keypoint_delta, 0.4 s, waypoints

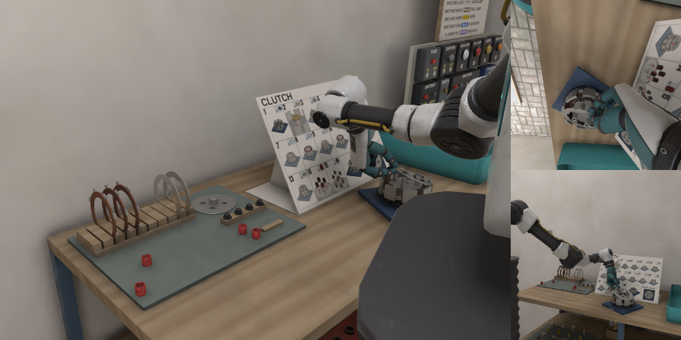R 328 406 1031, 87 44 21, -44 89 -4, 0, tips 15 42 124, 24 52 125, 7 53 125, -10 43 56, -22 41 51. Base. Camera 512, 0 37 93, 100 1 0

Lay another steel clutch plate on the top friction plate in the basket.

R500512500500499501500499501t504522490i496489495m498490494r500500500l501499501 B500500500
